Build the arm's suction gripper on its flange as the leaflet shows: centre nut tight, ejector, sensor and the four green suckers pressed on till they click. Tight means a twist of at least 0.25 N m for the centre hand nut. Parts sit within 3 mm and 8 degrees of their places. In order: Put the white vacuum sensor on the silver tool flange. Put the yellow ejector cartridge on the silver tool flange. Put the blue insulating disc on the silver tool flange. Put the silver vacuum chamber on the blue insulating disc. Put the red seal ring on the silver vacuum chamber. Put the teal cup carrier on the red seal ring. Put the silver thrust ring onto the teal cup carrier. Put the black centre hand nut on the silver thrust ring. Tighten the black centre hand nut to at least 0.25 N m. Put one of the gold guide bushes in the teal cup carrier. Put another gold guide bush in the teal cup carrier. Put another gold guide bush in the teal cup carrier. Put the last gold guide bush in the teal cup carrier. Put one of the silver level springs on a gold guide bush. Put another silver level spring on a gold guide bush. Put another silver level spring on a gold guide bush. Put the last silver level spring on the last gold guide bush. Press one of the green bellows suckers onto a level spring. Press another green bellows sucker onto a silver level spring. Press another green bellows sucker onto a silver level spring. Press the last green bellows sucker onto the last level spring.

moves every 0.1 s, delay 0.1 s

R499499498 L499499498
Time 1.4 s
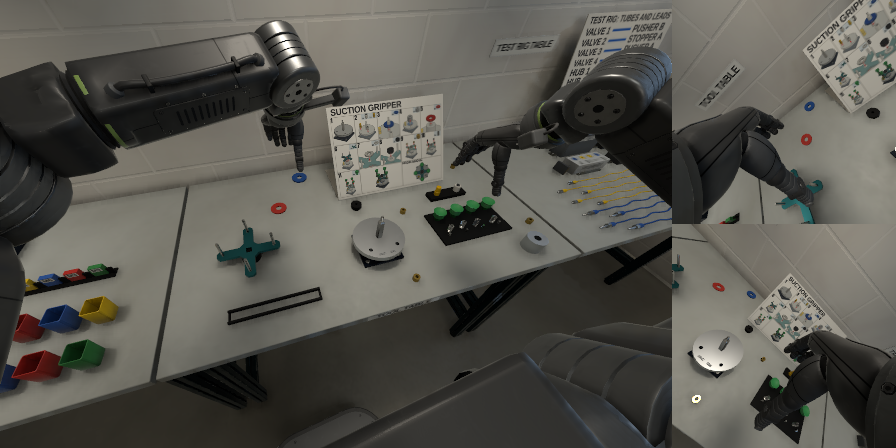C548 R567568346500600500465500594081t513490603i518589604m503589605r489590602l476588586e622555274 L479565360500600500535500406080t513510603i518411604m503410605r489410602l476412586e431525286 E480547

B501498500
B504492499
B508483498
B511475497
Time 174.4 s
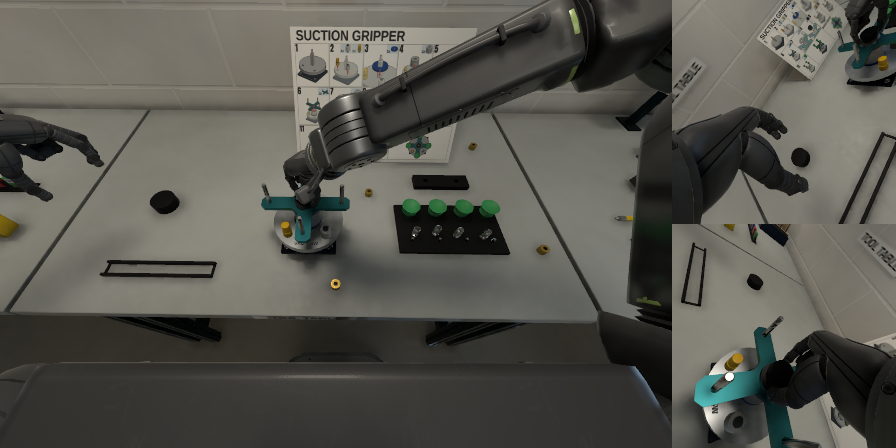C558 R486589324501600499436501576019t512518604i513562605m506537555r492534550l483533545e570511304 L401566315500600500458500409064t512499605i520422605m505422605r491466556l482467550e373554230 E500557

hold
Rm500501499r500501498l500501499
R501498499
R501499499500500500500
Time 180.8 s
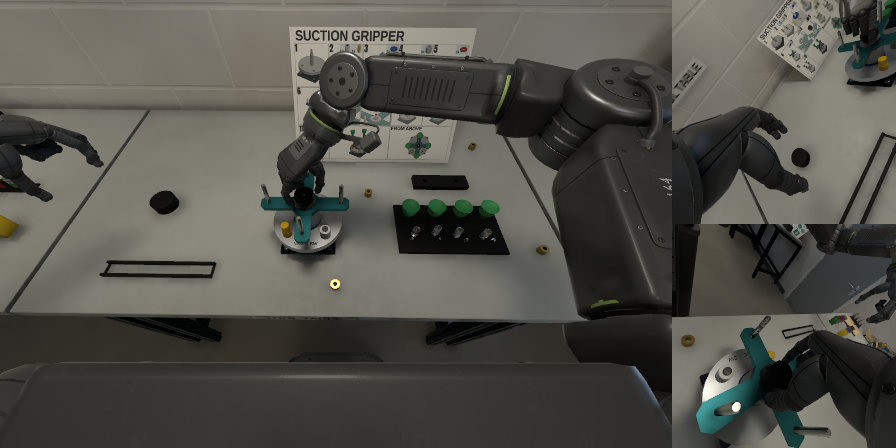C558 R486589325500600500417500445028t512512604i513567606m506536561r492534552l482533548e572541312 L401566315500600500458500409064t512499605i520422605m505422605r491466556l482467550e373554230 E500557

R502499498500498500500t501500500l500500502
Rr500500502
Ri499500500
hold
hold
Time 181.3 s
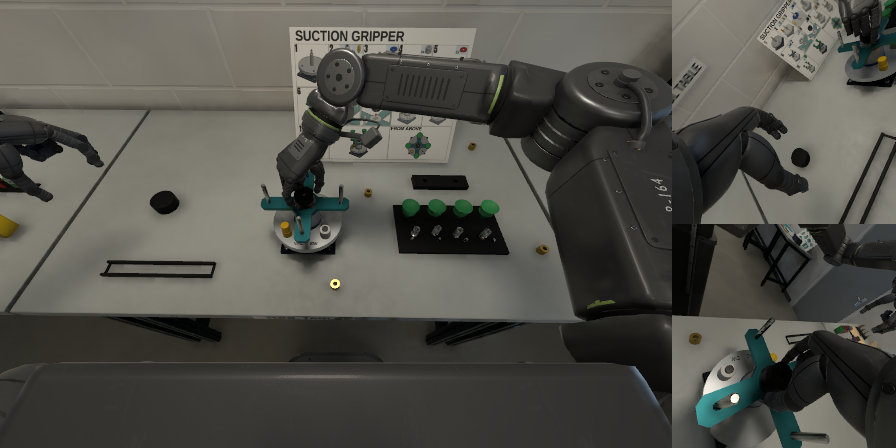C558 R486588324499600500418500442028t513512604i512568606m506536562r492534555l482533550e572541312 L401566315500600500458500409064t512499605i520422605m505422605r491466556l482467550e372554230 E500557

R501500499
R501501499
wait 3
Ri501499500
R502499499500501500500t500505500i501495500
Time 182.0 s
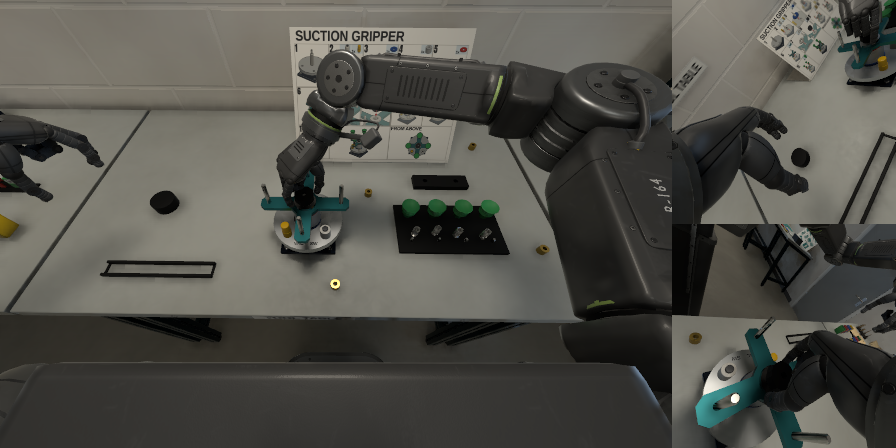C558 R486589324500600500418500442028t513512604i512567606m506536562r492534555l482533550e572541312 L401566315500600500458500409064t512499605i520422605m505422605r491466556l482467550e372554230 E500557

R502499499500502500500i500495500
R501499499500503500500t500505500i500495500
R501499499500506500500t500504500i500499500
R501500500501522500500t499500500i500498500e513487495
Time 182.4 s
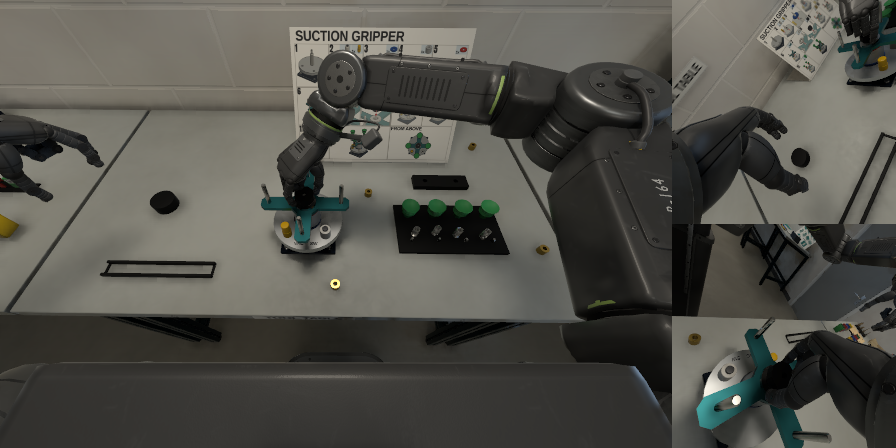C558 R486589324500600500417500445022t513516605i513563606m506536562r492534555l482533550e573541312 L401566315500600500458500409064t512499605i520422605m505422605r491466556l482467550e372554230 E500557

R501500500501540500500t500506499i500492499
R501500499501555500500t501511498i501486497m500500497r500500498l500500498
R501499498500562501500t502515497i502483496l501500498e512443483
R501498498500562502500r500500497
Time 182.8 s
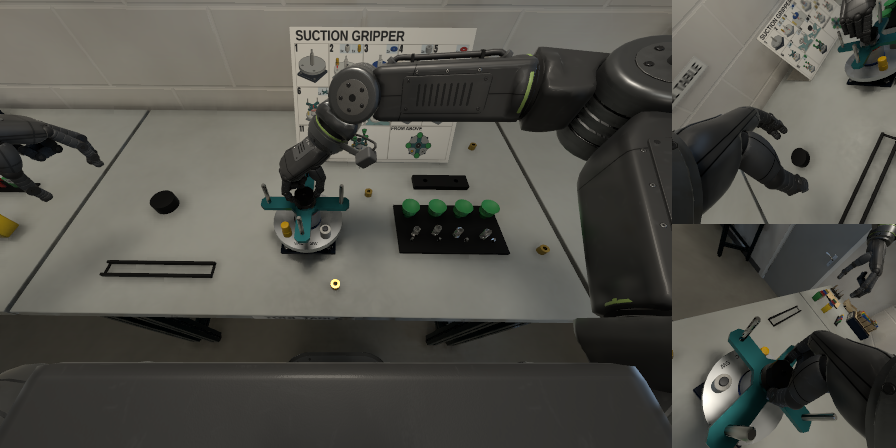C558 R486589325502600501400502494019t512518604i513562605m506536560r492534554l482533549e578530309 L401566315500600500458500409064t512499605i520422605m505422605r491466556l482467550e372554230 E500557

R502498498500560502500t502515497i502483496m500500497l501501498e488443484
R502498497500559502500r500500498
R502498498501562502500m500500497r500500498l500500498
R501497499502557502500m500500497r500500498l500500498
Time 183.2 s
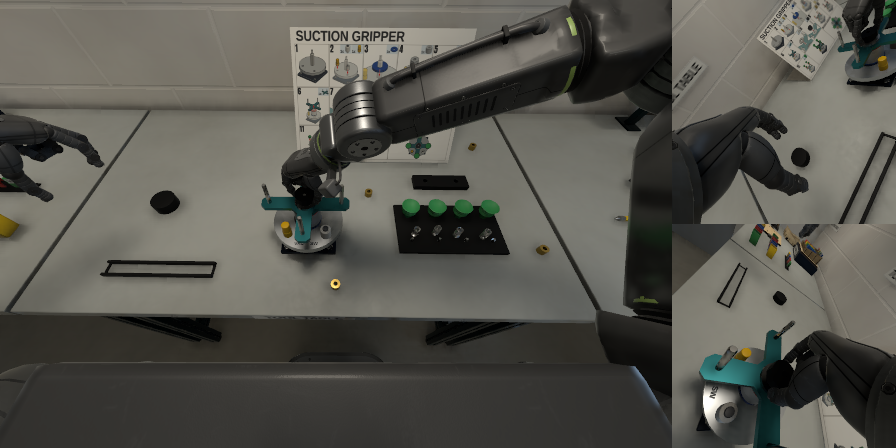C558 R486590324502600498418503557018t511519604i513563606m506537557r492534551l483534547e574515305 L401566315500600500458500409064t512499605i520422605m505422605r491466556l482467550e373554230 E500557

R500497500503539502500
Rt503513497m500500498r500500498l500500498
R500498499502508501500
hold
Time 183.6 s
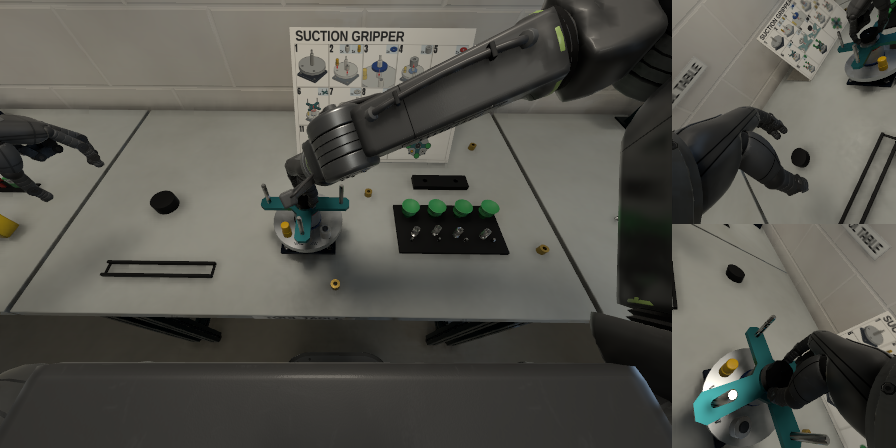C558 R486589325500600500441500581019t512518604i513562606m506537554r492534549l482533544e569514305 L401566315500600500458500409064t512499605i520422605m505422605r491466556l482467550e372554230 E500557

R501498499t503515497i501484496m500501499r500501499l500501499
hold
hold
hold
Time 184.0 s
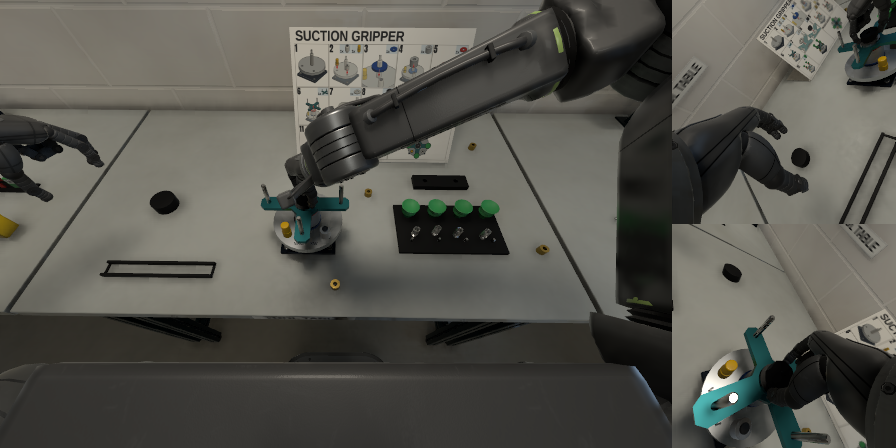C558 R486589324500600501442500582020t512517604i513561605m506538553r492535548l482534543e569514305 L401566315500600500458500409064t512499605i520422605m505422605r491466556l482467550e372554230 E500557

Rr499501499l500501499
R501497499500500500500
hold
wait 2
R501498499500498500500t502513497i501487497
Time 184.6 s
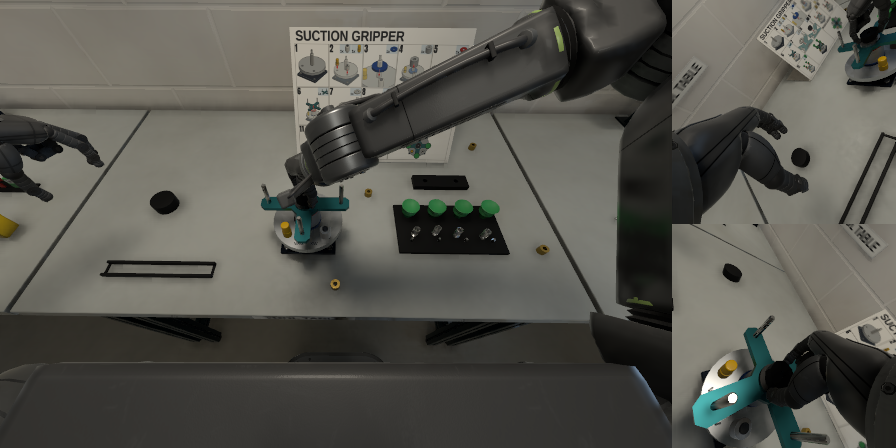C558 R486589324500600500442500581020t512517605i513561605m506538553r491536547l482535543e569514305 L401566315500600500458500409064t512499605i520422605m505422605r491466556l482467550e372554230 E500557

R501498499500493500500t501505499i501495499
R501498498500476500500t500499500i500501500
R501499498499457500500t500499500
R501499498499446500500t499498500i500502500
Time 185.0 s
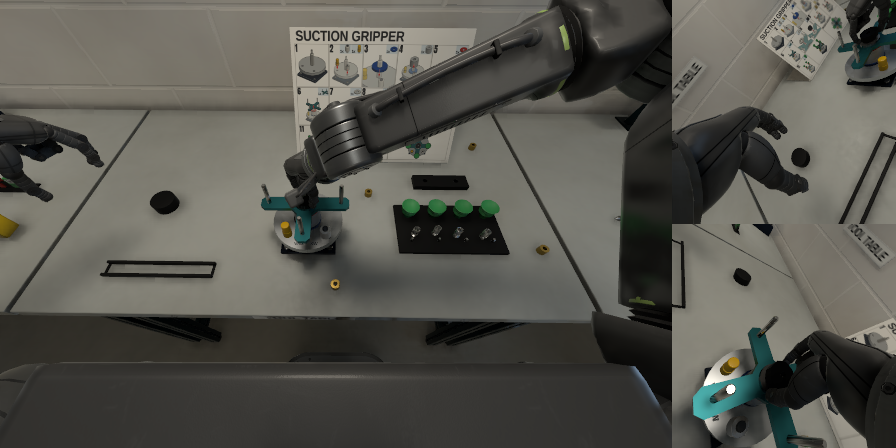C558 R486589324501600500426501567023t513516605i512564606m506538553r491536547l482535543e573515305 L401566315500600500458500409064t512499605i520422605m505422605r491466556l482467550e373554230 E500557

R501499499500443501500t499498500
R501498500500442502500t500495500i501503500m500500501r500500501l500500501e520550512
R501498500500438502500t500496500m500499504r500500503l500499503
R501499500499434502500m500500505r500499503l500499502
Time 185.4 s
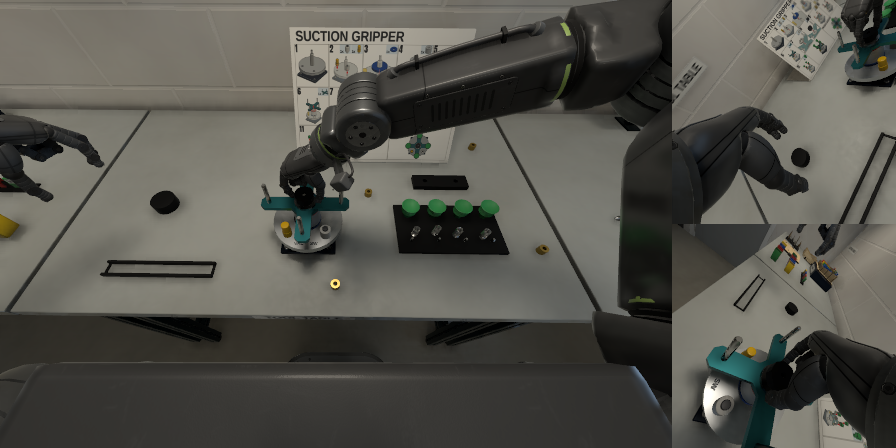C558 R486589325502600501400502509028t512512605i513567606m506537554r491535548l481535544e579527308 L401566315500600500458500409064t512499605i520422605m505422605r491466556l482467550e372554230 E500557

R501500499498431502500t500499500m500500505r500499505l501498504e479555517
R500499498498442503500i499500500m500500505r500499504l500499502e473534513
R500499497498462503500r500499504
R500499497499481502500i500499500m500500503l500500501
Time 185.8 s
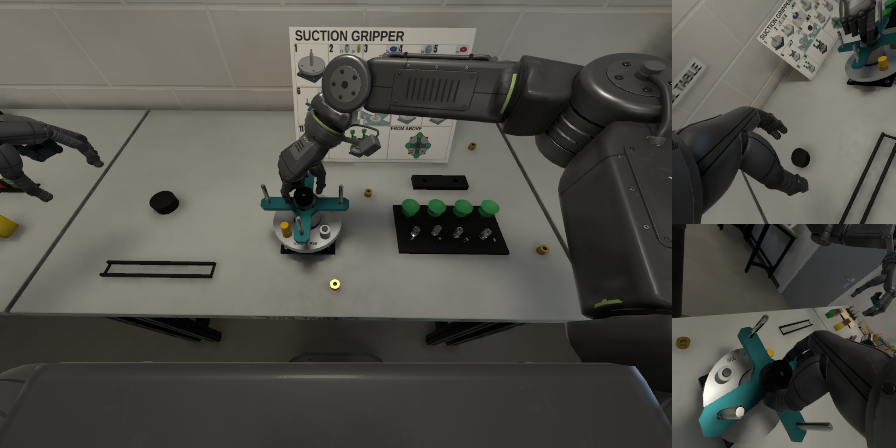C558 R486588325500600500415500447029t512511605i512568606m506537561r491534553l481533547e573540312 L401566315500600500458500409064t512499605i520422605m505422605r491466556l482467550e373554230 E500557

R502499497r500500502
Rl501500501
Rl501500501
Rt500503500i500497500l501499502
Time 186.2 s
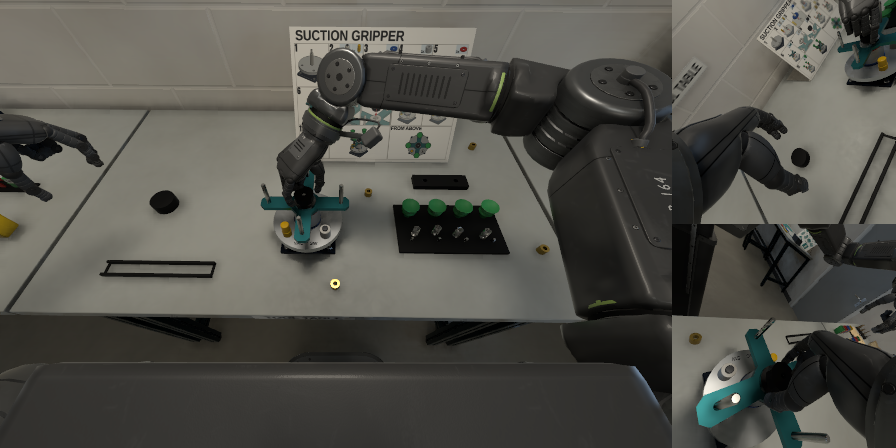C558 R486588324499600500418499442029t512511605i513567606m506537562r491534555l482533548e572540312 L401566315500600500458500409064t512499605i520422605m505422605r491466556l482467550e372554230 E500557

R500500499500501499500t500505500i500495500
R501500499500502499500t500505500i500495500
R501500499500503500500t500505500i500494500
R501499499500506500500t500504500i500499500
R501499500501522500500t500501500i500498500
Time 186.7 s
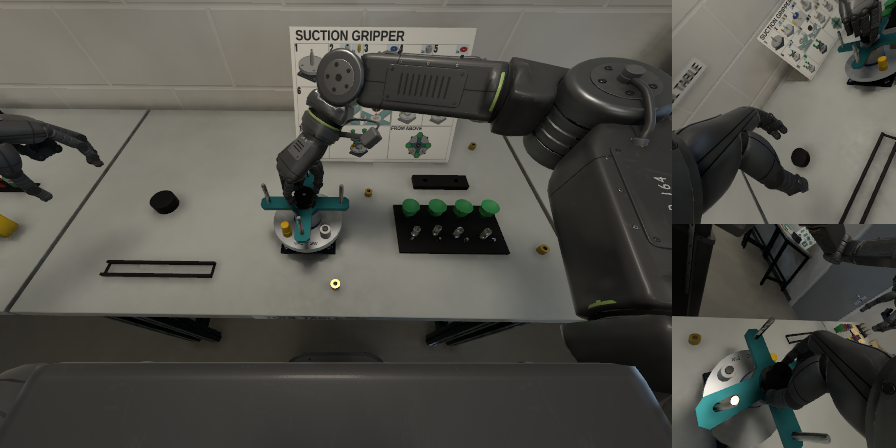C558 R486588324500600500417500444022t512516605i513563606m506537562r491534555l482532550e572540312 L401566315500600500458500409064t512499605i520422605m505422605r491466556l482467550e372554230 E500557

R501500500501540500500t501506499i501492499m500500499r500500499e520476491
R501500499501555500500t501511498i501486497m500500497r500500497l500500498
R502499498500562501500t502515497i502482496e511440482
R502498498500561502500m500500497l501500498e492423477
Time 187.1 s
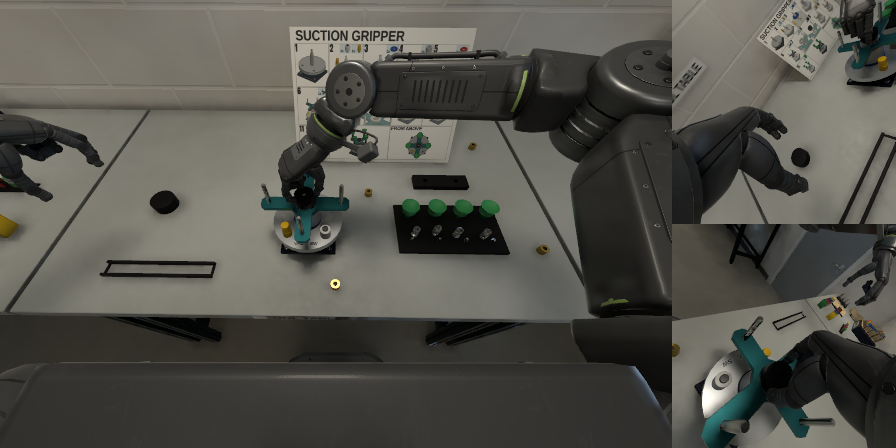C558 R486589325502600501401502485020t512517605i513562606m506537560r491534554l482532549e578529309 L401566315500600500458500409064t512499605i520422605m505422605r491466556l482467550e372554230 E500557

R502498498500556502500i502484496m500500497r500500498l501501498e480429478
R502499498500553502500r500500498e480453485
R502499498500557502500m500500497r500500498l500500498
R501498499501559502500i501484496r500500498l500500498
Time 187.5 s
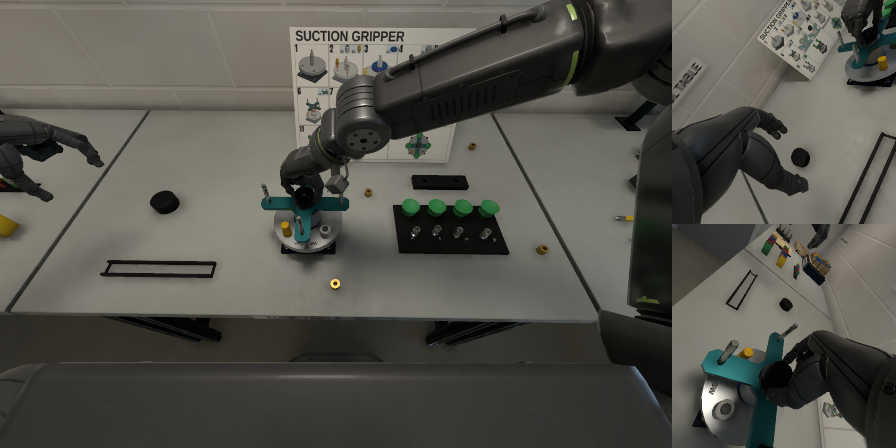C558 R486589325502600499411502546019t511518604i513562606m506537557r492534551l483533546e573512303 L401566315500600500458500409064t512499605i520422605m505422605r491466556l482467550e373554230 E500557

R501498499502544502500
R500498500503526502500t503512497m500500498r500501498l500501498
hold
hold
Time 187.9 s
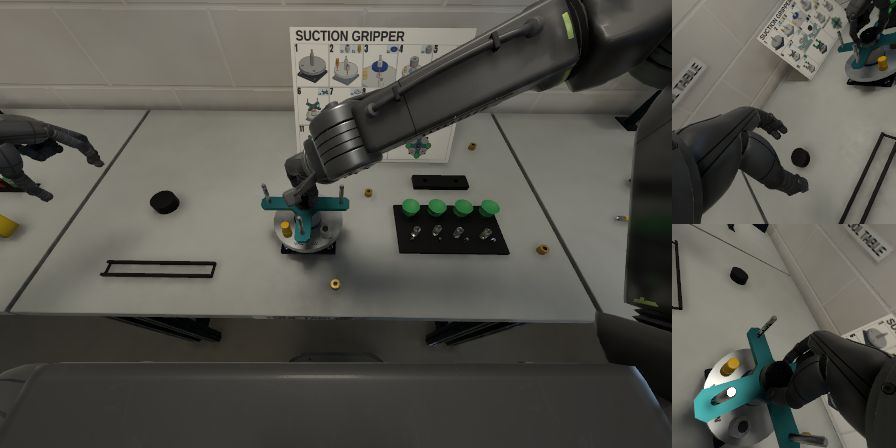C558 R486589324500600500441500581020t512517604i513562605m506537555r492534549l482534544e568511304 L401566315500600500458500409064t512499605i520422605m505422605r491466556l482467550e373554230 E500557

R501498499t502514497m500501498r500501498l500501499
hold
Ri501486496
R501498499500499500500t501507499i501493499m500500501r500500501
R501499499500497500500t500499500i501500500m500499501l500499501
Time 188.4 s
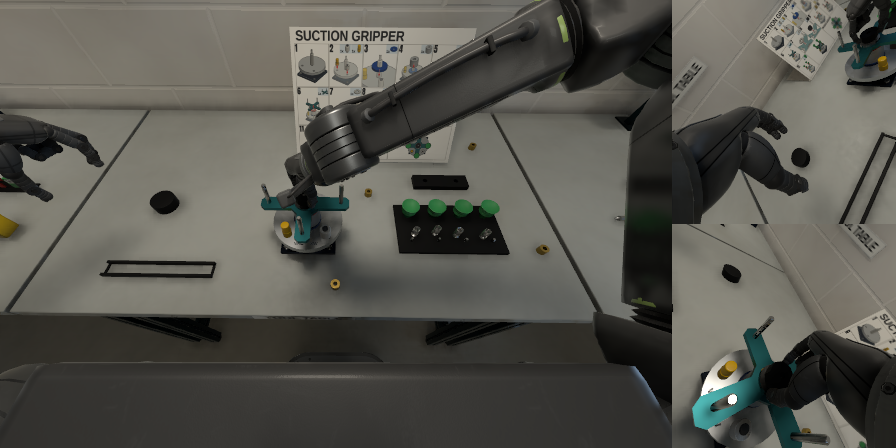C558 R486589325500600500442500582020t512517604i513561605m506538552r492535547l482535543e568511304 L401566315500600500458500409064t512499605i520422605m505422605r491466556l482467550e372554230 E500557

R501499499500483500500i500501500
R502500498499463499500t500498500i500502500
R502500498499449499500t500498500i500502500
R501499499500444501500t500497500i500503500e523521504
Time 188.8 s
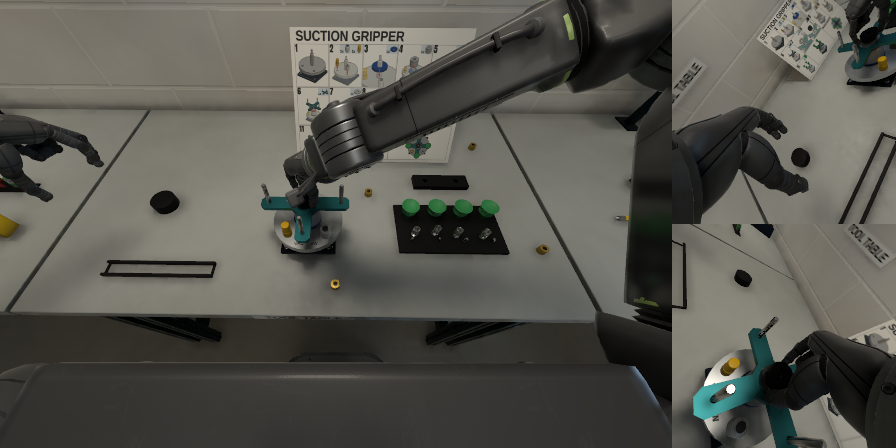C558 R486589324502600499425502566023t512515604i513564606m506537553r492535549l482534544e572512304 L401566315500600500458500409064t512499605i520422605m505422605r491466556l482467550e373554230 E500557

R500498500501443502500t500496500i500502500e527549513
R500498501500439502500i500502500
R502499500499435502500t500499500i500501500m500500503r500499502l500500501
R502499499498432502500m500500505r500499504l501499503
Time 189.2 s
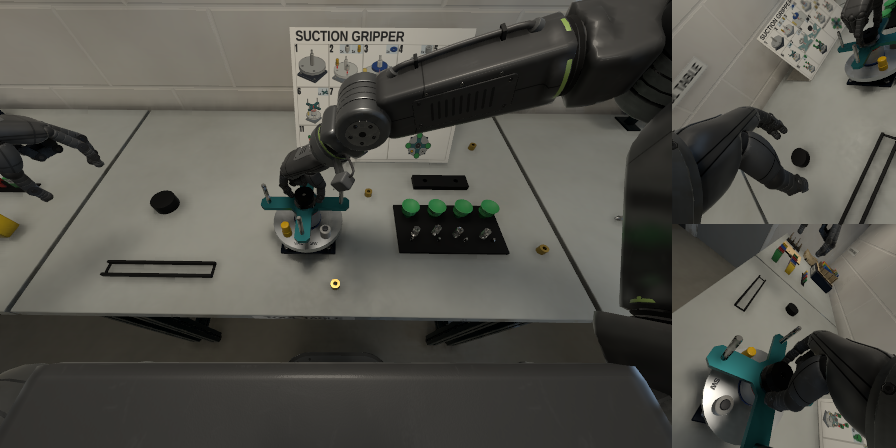C558 R486589325503600501400502508029t512511604i513567606m506537554r492535549l482534544e578529308 L401566315500600500458500409064t512499605i520422605m505422605r491466556l482467550e372554230 E500557

R501499497498435503500m500500505
R500498497498453503500m500500505l501498503
Rm500500504r500500502l500500503
hold
